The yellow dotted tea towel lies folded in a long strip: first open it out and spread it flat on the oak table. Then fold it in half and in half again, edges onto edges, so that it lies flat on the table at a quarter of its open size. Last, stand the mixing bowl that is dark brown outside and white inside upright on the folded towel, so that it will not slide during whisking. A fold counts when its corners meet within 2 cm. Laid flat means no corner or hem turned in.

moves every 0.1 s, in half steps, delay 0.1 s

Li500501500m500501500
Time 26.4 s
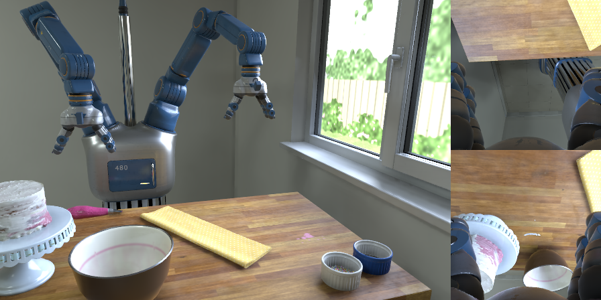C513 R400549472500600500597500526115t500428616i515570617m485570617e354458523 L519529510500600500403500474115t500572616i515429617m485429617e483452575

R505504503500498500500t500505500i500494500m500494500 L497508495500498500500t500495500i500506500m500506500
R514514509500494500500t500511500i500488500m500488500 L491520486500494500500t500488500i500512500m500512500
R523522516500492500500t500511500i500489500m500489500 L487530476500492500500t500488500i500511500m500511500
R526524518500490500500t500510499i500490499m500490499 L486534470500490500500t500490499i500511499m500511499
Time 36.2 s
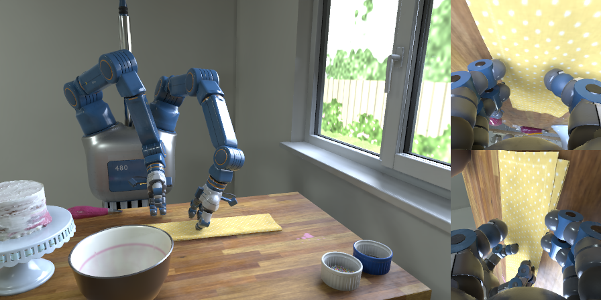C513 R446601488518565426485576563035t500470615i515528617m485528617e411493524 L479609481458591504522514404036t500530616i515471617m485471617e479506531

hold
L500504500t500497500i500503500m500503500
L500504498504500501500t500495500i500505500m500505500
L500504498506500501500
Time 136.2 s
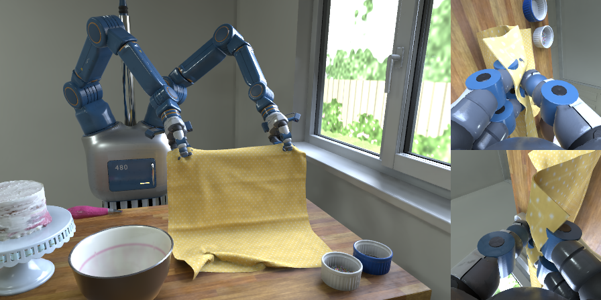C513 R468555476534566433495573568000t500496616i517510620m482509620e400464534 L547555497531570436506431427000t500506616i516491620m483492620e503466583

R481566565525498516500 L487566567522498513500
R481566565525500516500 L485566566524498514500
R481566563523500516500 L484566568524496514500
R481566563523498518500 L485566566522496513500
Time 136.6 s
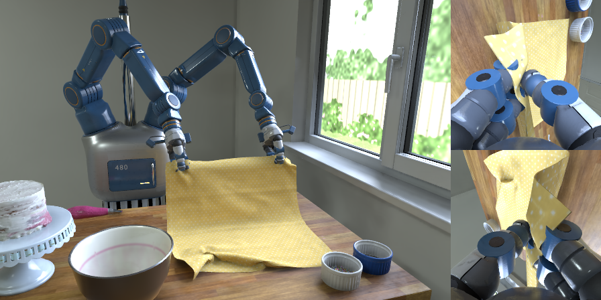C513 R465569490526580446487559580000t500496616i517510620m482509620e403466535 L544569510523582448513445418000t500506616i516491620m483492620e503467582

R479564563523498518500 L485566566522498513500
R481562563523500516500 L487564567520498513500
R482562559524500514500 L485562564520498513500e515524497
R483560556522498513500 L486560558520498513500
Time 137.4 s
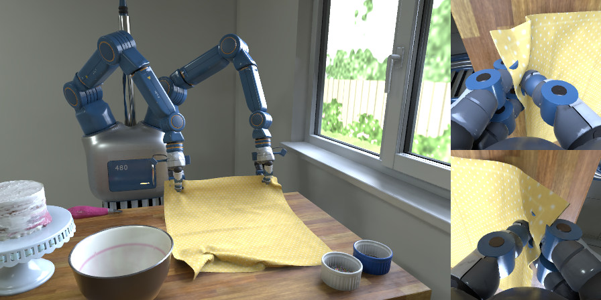C513 R458594514510596472477529593000t500496616i517510620m482509620e409478531 L538594534509596473523471407000t500506616i516491620m483492620e508475579

R490542524505500503500 L496542528503500503500
R490538518503500503500 L497538522
R491534514 L498534518502500500500
R494528509 L499528514
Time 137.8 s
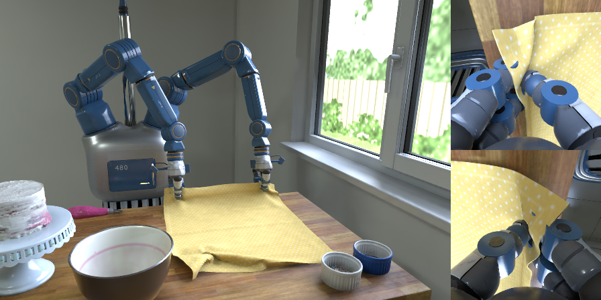C513 R457603519507597476476525594000t500496616i517510620m482509620e413484531 L536603540506597476524475406000t500506616i516491620m483492620e511481579

R494522507 L499522512
R495512505
L501504504
hold
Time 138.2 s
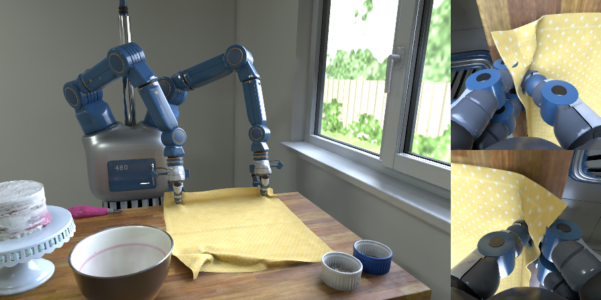C513 R457607521507597476475525594000t500496616i517510620m482509620e416487532 L536607542506597476524476406000t500506616i516491620m483492620e513484579

R496502499
hold
hold
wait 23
Re485510476
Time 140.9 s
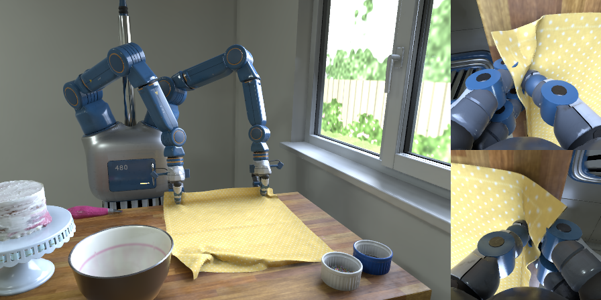C513 R457607521507597476475525594000t500496616i517510620m482509620e416487532 L536607542506597476524476406000t500506616i516491620m483492620e513484579

Re468524452
Re458534441
Re454540440
Re454548442
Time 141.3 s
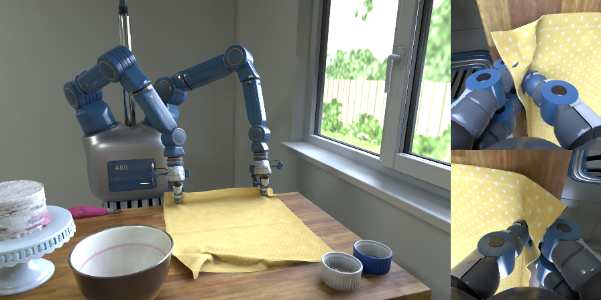C513 R456607521507597477475524594000t500496616i517510620m482509620e410491524 L536608542506597476524476406000t500506616i516491620m483492620e513484579

Re453554446
R496502499e456560453
R496502499e453564456
Re464554469
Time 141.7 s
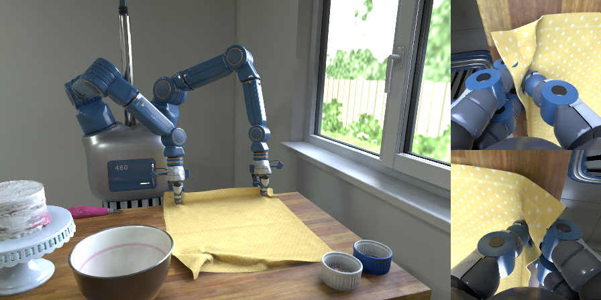C513 R456608521506597477475524594000t500496616i517510620m482509620e401502513 L536607542506597476524476406000t500506616i516491620m483492620e513484579

hold
hold
L503500503
hold
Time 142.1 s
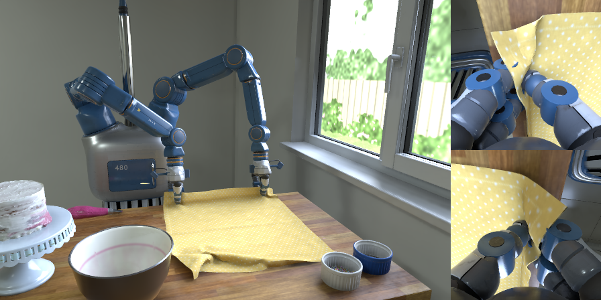C513 R456607521507597476475524594000t500496616i517510620m482509620e396508509 L536607542506597476524476406000t500506616i516491620m483492620e513484579

hold
hold
hold
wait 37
R498490491498500501500 L503492495499500498500
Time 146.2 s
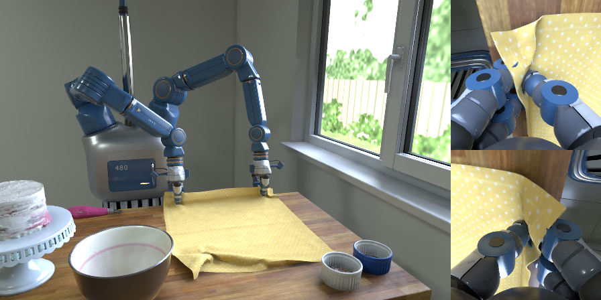C513 R456608521507597477475524594000t500496616i517510620m482509620e396508509 L536607542506597476524476406000t500506616i516491620m483492620e513484579

R502480484496498501500 L505482487497500497500
R503474478494498499500 L506474483495502497500
R504472476492498498500 L509470479493502496500
R504466472492498500500 L510466476493502496500
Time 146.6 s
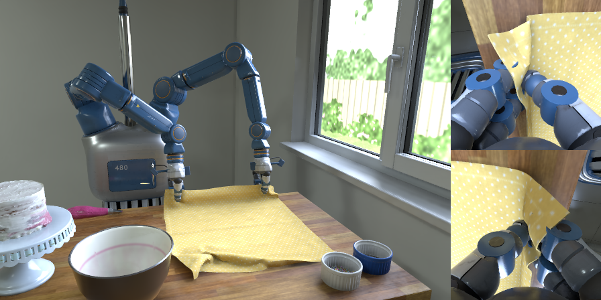C513 R457603518508596473475528593000t500496616i517510620m482509620e395506509 L537603538507596473522473406000t500506616i516491620m483492620e512482580

R505462470492498500500e492476500 L511462472493502496500
R506456464490498500500e490476500 L510456467491504496500
R507454461488496499500e488474499 L510454465489504495500
R508448459486496499500 L513448462489504495500
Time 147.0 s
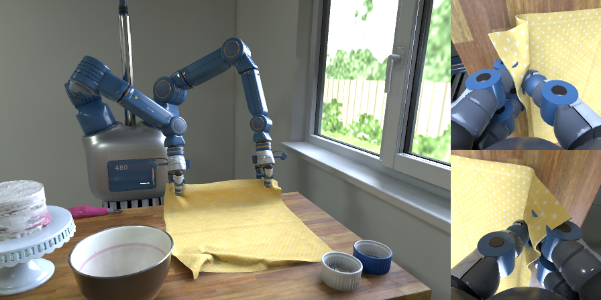C513 R459594511509594467473534590000t500496616i517510620m482509620e394500509 L539595531509594467519466408000t500506616i516491620m483492620e510478581

R508444455486496499500 L514444458487504495500
R509440451486496499500 L515440454487504495500
R510436447484496498500 L515438452487504495500
R511434443484496498500 L517434446485504492500
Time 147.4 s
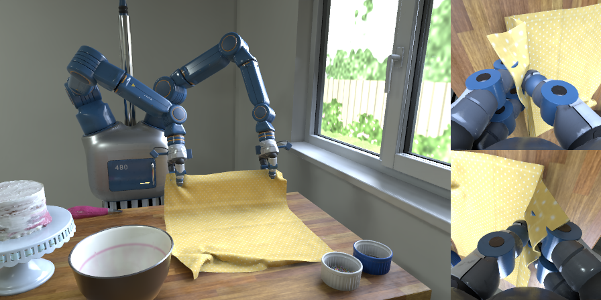C513 R462582501511590458470543585000t500496616i517510620m482509620e392493510 L541582522511590459515457411000t500506616i516491620m483492620e508473583

R512430439484496500500e486472505 L517432444483504492500
R514428440482496500500e488476506 L518428442483506492500
R514428440482496498500 L518430442483506492500
R514430440482496500500 L518430441483504492500
